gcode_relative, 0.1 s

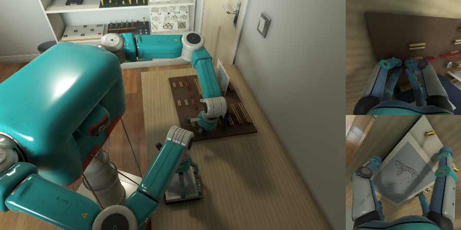R 421 -3 805, 1 -2 -100, 89 46 0, 115, tips 0 -65 123, 87 0 116, 0 64 123, -87 0 116. L 451 258 794, -17 29 -94, -94 23 24, 13, tips 0 13 123, 13 0 123, 0 -13 123, -14 0 123. Base. Camera 526 -369 1549, -22 64 -74, 94 33 0

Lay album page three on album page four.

T1 G91 G1 X0.5 Y-0.1 Z6.5 A0.2 B0.1 C0.5 S124.7
T1 M100 (thumb) 0.0 -2.6 0.0
T1 M100 (index) 2.2 0.0 -1.6
T1 M100 (middle) 0.0 3.2 0.0
T1 M100 (ring) -2.1 0.0 -1.6
T2 G91 G1 X0.0 Y0.0 Z0.0 A0.0 B0.0 C0.0 S4.3
T2 M100 (thumb) 0.0 -1.8 0.0
T2 M100 (index) -1.7 0.0 0.1
T2 M100 (middle) 0.0 1.7 0.1
T2 M100 (ring) 1.7 0.0 0.1
